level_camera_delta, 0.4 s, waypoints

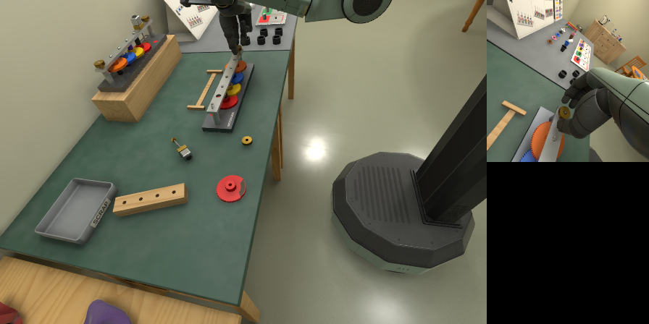R -79 391 804, 0 100 1, 29 -1 96, 34, tips 19 28 148, 31 81 150, 8 81 149, -13 50 72. Base. Camera 1310, -12 78 61, 99 15 0

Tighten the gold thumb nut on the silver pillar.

R500501500499454500501t501501500i500502500m500502501r500499508 B500500500
